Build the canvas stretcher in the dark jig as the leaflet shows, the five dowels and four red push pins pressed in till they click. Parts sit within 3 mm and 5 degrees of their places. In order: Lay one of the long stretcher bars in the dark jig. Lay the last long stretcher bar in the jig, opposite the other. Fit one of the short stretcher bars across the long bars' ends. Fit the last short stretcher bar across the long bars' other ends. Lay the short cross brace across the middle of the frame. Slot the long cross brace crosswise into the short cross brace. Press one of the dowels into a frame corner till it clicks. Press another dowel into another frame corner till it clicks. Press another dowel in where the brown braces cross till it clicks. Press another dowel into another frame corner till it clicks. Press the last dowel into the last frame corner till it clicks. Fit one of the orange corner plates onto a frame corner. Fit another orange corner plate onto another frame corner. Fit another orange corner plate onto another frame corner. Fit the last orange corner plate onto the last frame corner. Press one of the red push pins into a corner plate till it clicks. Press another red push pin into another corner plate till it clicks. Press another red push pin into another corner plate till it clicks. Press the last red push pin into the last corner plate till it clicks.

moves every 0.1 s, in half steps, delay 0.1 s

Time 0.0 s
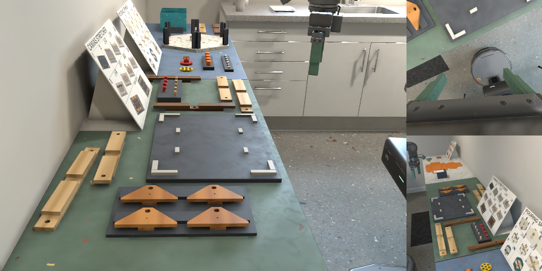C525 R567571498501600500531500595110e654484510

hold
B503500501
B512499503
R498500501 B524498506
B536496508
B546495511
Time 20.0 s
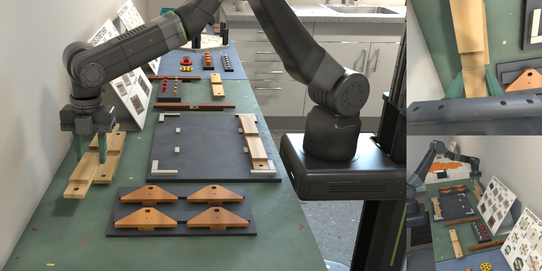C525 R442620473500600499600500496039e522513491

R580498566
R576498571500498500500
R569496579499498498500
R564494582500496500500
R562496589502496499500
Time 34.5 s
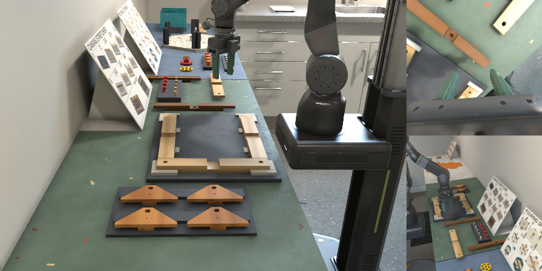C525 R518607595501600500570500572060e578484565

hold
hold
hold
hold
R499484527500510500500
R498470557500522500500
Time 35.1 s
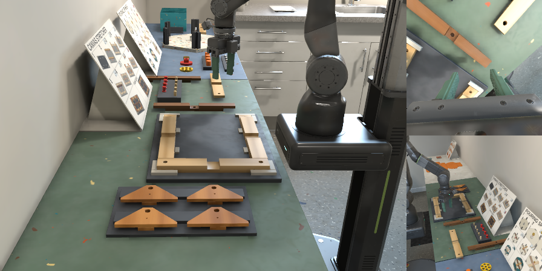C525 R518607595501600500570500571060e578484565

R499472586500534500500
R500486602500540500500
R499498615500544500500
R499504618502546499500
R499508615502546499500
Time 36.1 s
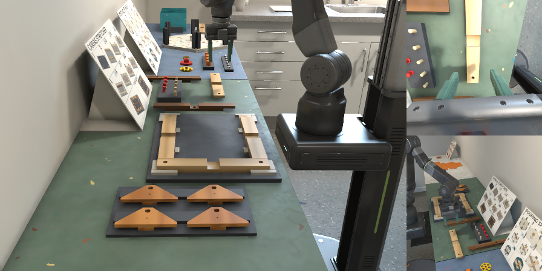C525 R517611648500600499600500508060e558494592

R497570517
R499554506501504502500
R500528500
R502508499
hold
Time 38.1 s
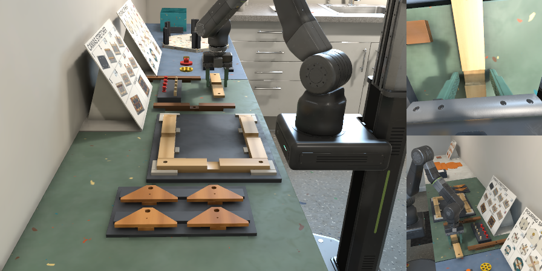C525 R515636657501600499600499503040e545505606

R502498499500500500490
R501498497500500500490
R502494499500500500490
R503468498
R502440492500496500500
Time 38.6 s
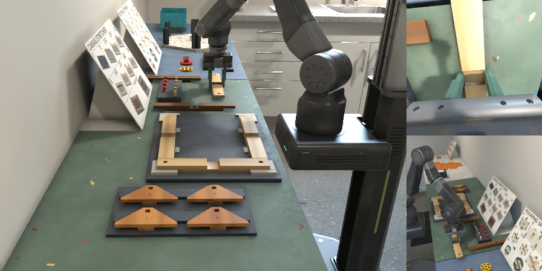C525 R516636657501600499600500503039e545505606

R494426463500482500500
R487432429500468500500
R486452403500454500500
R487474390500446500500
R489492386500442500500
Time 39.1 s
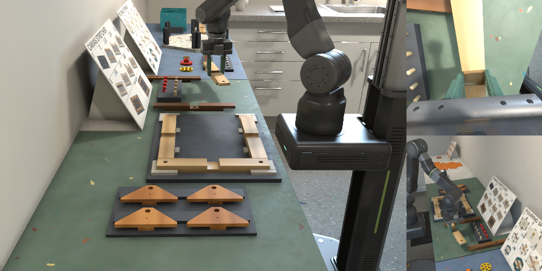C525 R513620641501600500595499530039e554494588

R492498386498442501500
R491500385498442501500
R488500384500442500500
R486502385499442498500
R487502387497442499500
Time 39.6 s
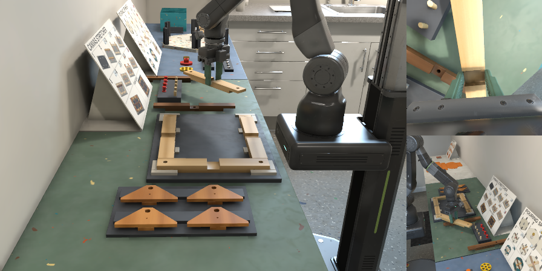C525 R510620610501600501567499574039e558490573

R489500386498442501500
R490500383498444501500
R489504386498444501500
R489510396497448499500
R491516414499456498500
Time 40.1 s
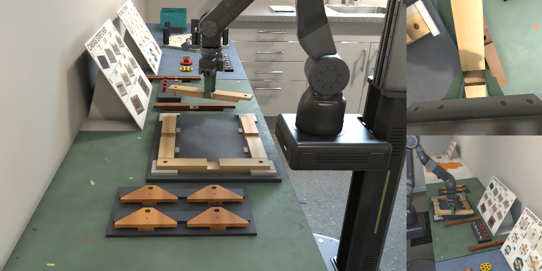C525 R507621580501600501520499598039e559488561

R497520432500466500500
R499522457498478501500
R500522478498488501500
R500514493
hold
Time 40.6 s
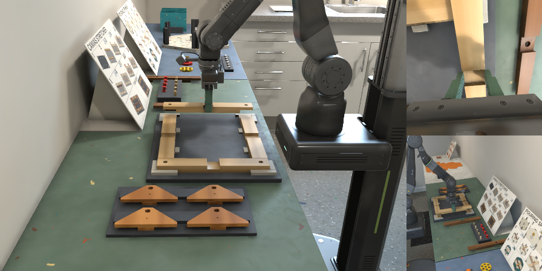C525 R506626568501600501497499600039e555490557

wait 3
R501500502
hold
R501500502
hold
hold
R504508502
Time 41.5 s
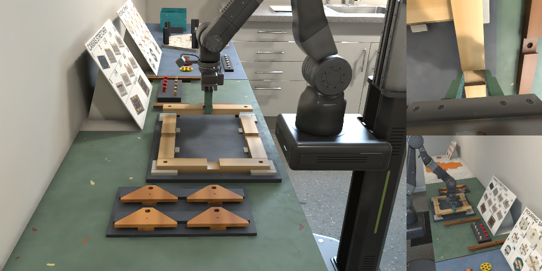C525 R506627568501600500498500600039e555490557

R508518504500498500500
R507522503
R504520502
R503518501
R503516501
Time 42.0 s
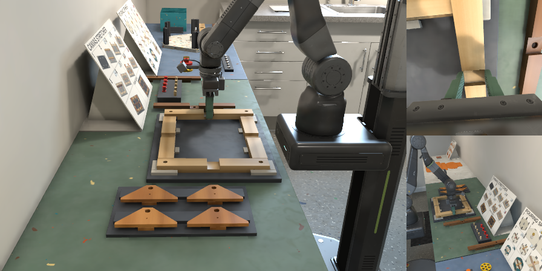C525 R507632568501600500497500600039e550492557

R501510502
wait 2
R500500500
R501492497
R501494497
R500502500
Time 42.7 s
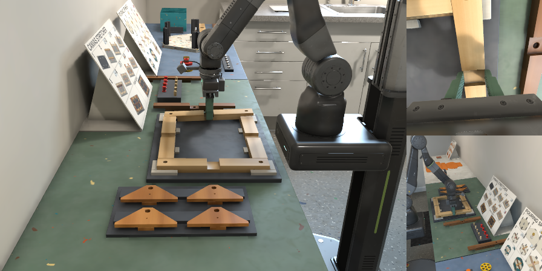C525 R507631568501600500497500600039e551492556

R501510502
R501512502
hold
hold
R503494501
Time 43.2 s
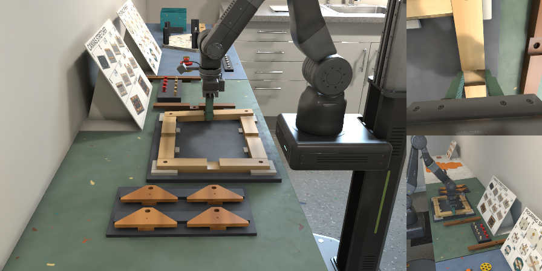C525 R507632568501600500497500600039e549492557

R503476501
R503464501
R503468501
R500482500
hold
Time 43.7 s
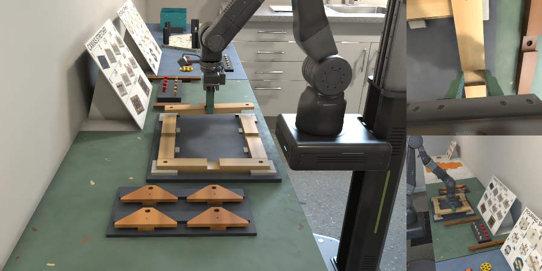C525 R507626568501600500497500600039e556490557

hold
hold
R503512501499500503500
R502524499500502507500
R500526500
R500522500499500503500
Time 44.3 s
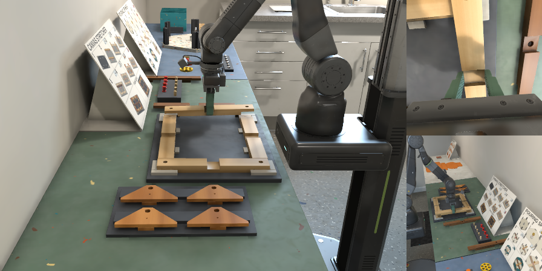C525 R507629568498600500498499600039e553491557

R501520502
R500516500
hold
R502510499
hold
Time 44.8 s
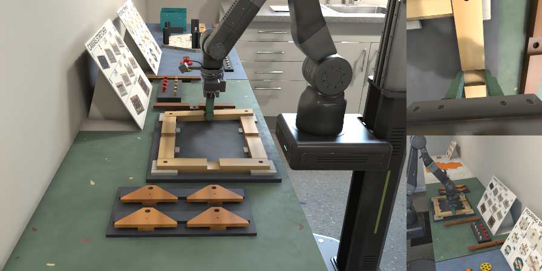C525 R507632568497600500497500600039e550492557

hold
R500492500
R500476500
R500466500
R502468499
R500482500
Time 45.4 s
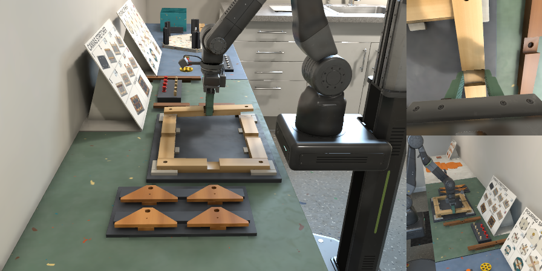C525 R507627568497600500497500600039e556490557

hold
hold
hold
R502512499499500506500
R500526500498500508500
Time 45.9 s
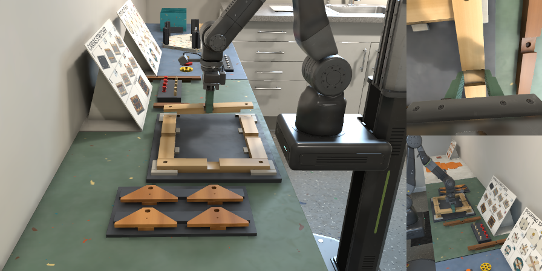C525 R506626568497600500497500600039e557489557

R501530502
R501524502
R502520499501500502500
R503516498
R502512499
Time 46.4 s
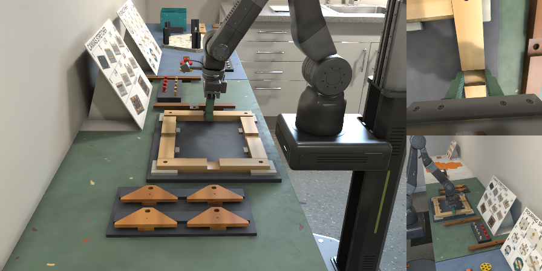C525 R506633568493600500497500600039e550492556

hold
hold
R500498500
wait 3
R503500501500500500515
R503500501500500500513
hold
hold
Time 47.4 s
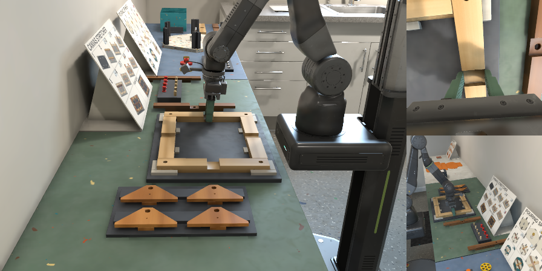C525 R507633568493600500497500600045e550492556

hold
hold
R500498500
R500478500
R501452502
R494442526499500498500
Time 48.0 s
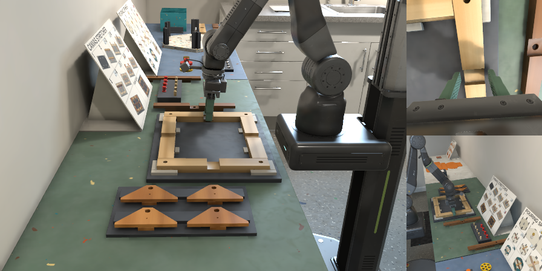C525 R506629568493600500497500600052e555490557

R481450557499500496500
R469470582501500494500
R464488593501500494500
R463500591500500493500
R464506586501500494500
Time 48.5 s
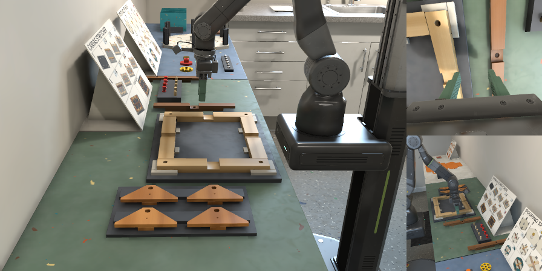C525 R499622588498600499497501600052e553491566

R474514564502500496500
R486518539502500496500
R494514519
hold
hold
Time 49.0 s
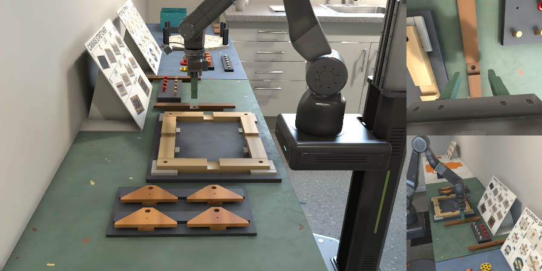C525 R495625598501600500497500600052e546494571

hold
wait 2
R501518497
R499538496
R501546494
R502540496
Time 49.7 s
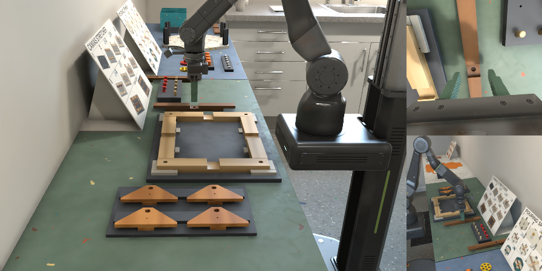C525 R494629598501600500497500600052e543496572

R503530498
R503522498
hold
R502502499
R502500499
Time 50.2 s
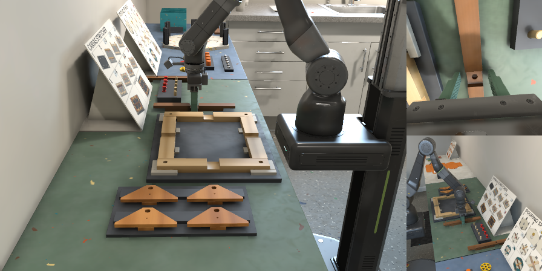C525 R495637597501600500497500600052e537499573

R502500499500500500460
R502498499500500500460
R502498499500500500460
hold
hold
R502500499500500500465
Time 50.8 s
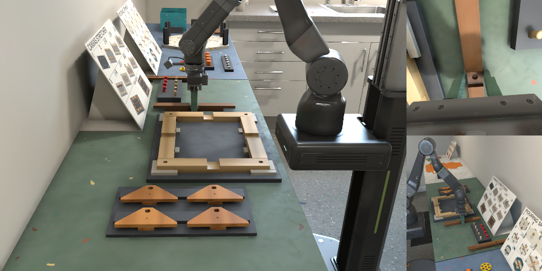C525 R495637597501600500497500600030e537500573

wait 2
R502484499
R501456502
R505434487
R513422459
R519434429
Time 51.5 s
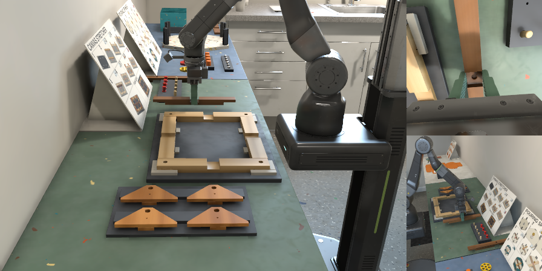C525 R495627595501600500497500600029e547493569

R523460406
R523484396
R522494392
R520498391
R518500393498500501500
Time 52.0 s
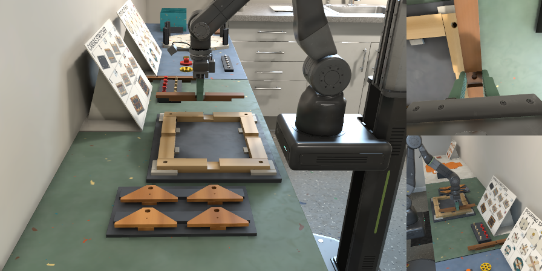C525 R500619573501600501497499600029e557489559

R518502395
R519502397
R518506400
R518512403
R516516414
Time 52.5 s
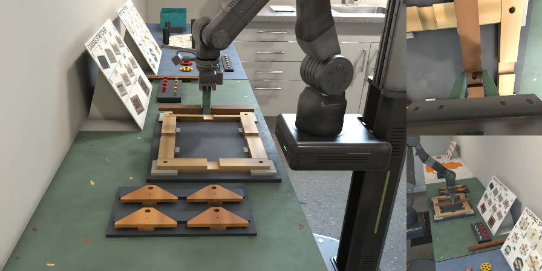C525 R505620543500600501497499600029e562489547

R511522429
R509524450
R508524473
R505516489
R501508497
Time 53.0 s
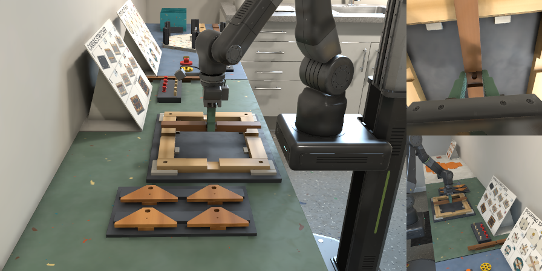C525 R508626528501600500497500600029e558491540

hold
hold
hold
R500512500
R500524500
R500528500
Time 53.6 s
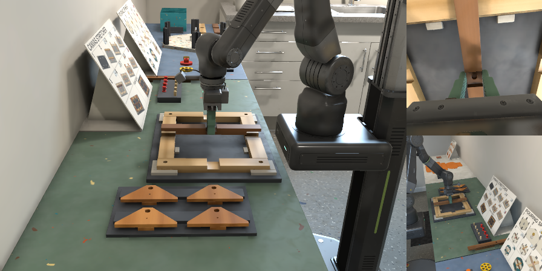C525 R507628528501600500497500600029e556492539

R500522500500502500500
R503518501
R503514501
R503508501
hold
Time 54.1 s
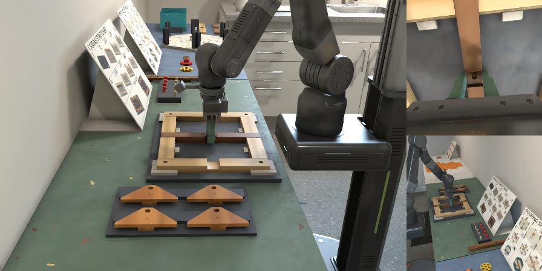C525 R507634528501600500498500600029e552494536

hold
R501498502
hold
hold
hold
R501500502500500500515
R503500501500500500513
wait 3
R500498500
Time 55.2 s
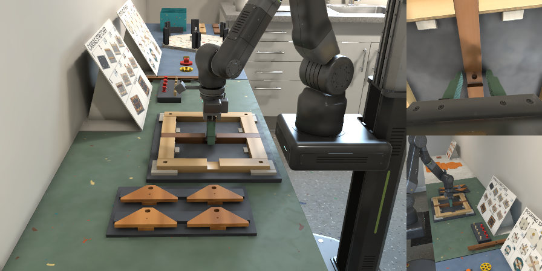C525 R507634528501600500498500600042e552494536

R501488502
R499460503
R495440518
R482444554
R468462588
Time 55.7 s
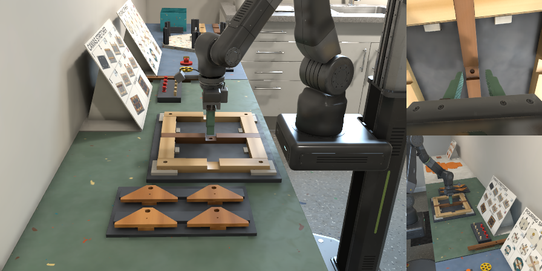C525 R506624533501600500498500600042e559490543

R460482601
R459494602500500500508
R459500606
R461498609
R461498609
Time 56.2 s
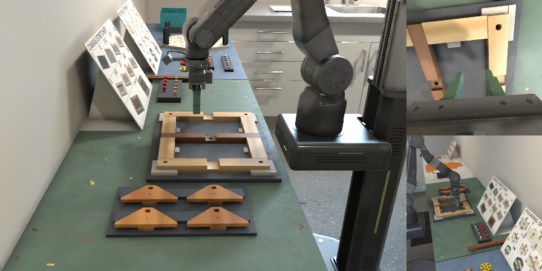C525 R495621560501600499498501600050e553491554

R460496608
R458498607
R458500604
R457502603
R457502600
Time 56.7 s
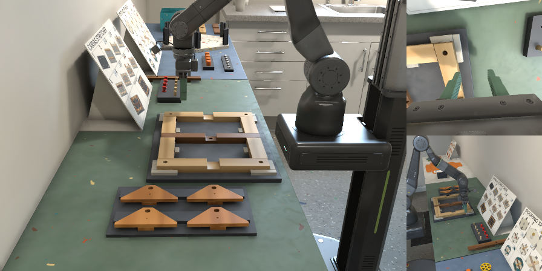C525 R485621585501600499498501600050e546494564

R460504601502500503500
R460504601
R457498603502500506500
R454496602501500509500
R453498601501500512500
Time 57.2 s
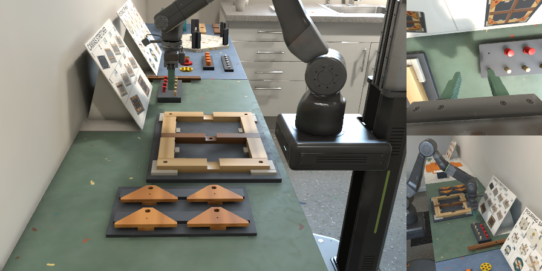C525 R472621615497600499498500600050e535502580

R455500600501500509500
R456500601501500509500
R457498603501500509500
R459496602501500509500
R457496600501500512500
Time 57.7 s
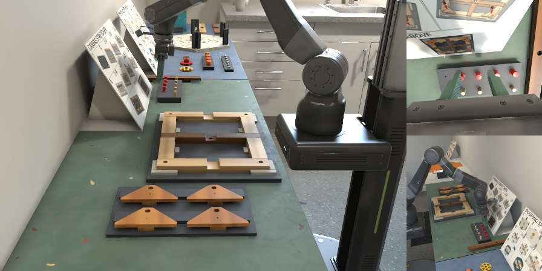C525 R460621643489599499498500600050e527512595

R457496600501500512500
R456498598501500509500
R459504592500500507500
R467510579500500507500
R477514558502500506500
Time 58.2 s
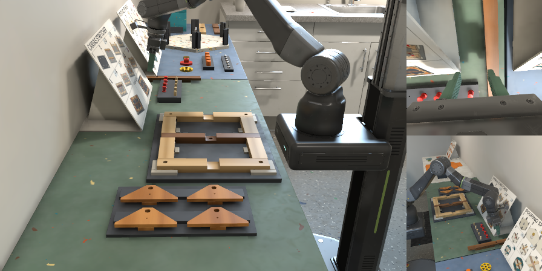C525 R449622668482598499498501600050e521527609

R486514532
R495506513
R499500503501500502500
hold
hold
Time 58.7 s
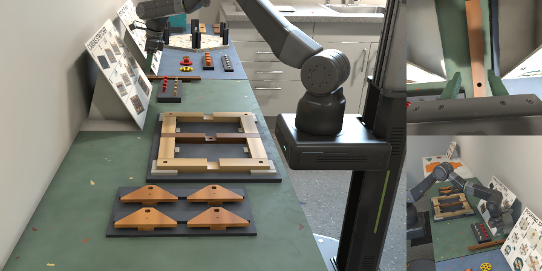C525 R447625673480598500497500600050e519531612

hold
hold
R502496496
hold
hold
R503498498
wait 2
R505512504
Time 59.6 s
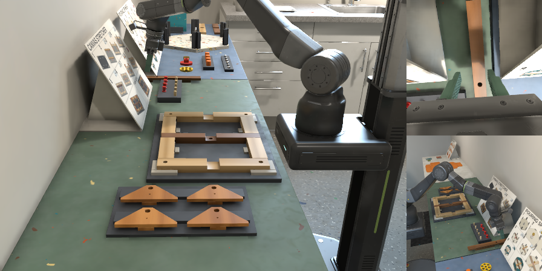C525 R447624673480598500497500600050e519531612

R508532512
R508542512
R503540505
R500532500
R502522499500500500460
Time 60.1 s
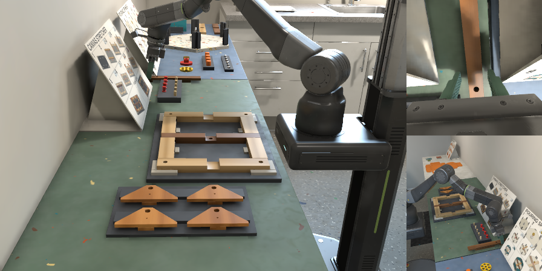C525 R447634675480598500497500600050e517536615

R502512499500500500460
R504502499501500502460
R502498499
hold
hold
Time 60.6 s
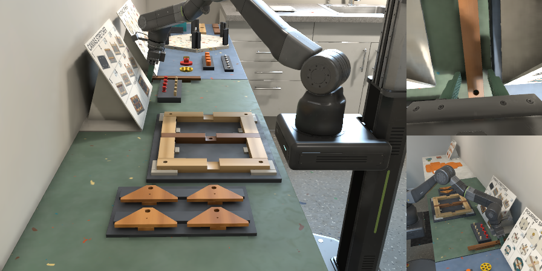C525 R448636675480598500497499600050e517536615

hold
R503498498500500500460
R503498498500500500490
R503498498500500500490
R502496499500500500490
R500474500
R500446500500502500500
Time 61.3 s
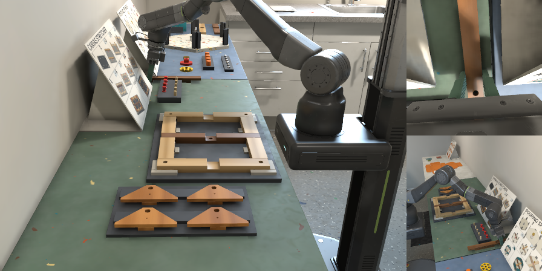C525 R448636675480598500497500600029e517536615

R522426490500510500500
R552424474500522500500
R576440455500532500500
R585466441500538500500
R588488434499540498500
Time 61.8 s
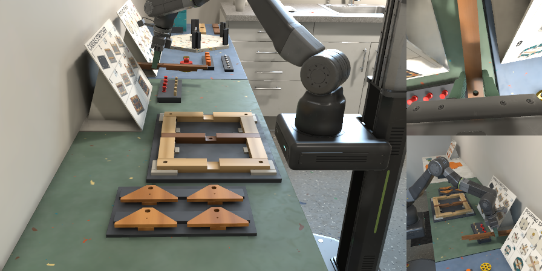C525 R456620670479598503512500599029e526521608

R588496434499542498500
R589500431499542498500
R588500427500542500500
R584500425500542500500
R580498423499542498500
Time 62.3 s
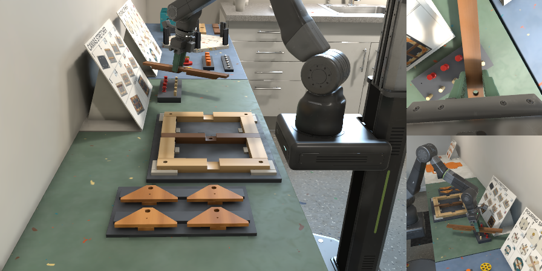C525 R482619650482598511552500585029e543500592

R575496419499542498500
R568496412499542498500
R564496407499542498500
R562496406500542500500
R558498401500544500500
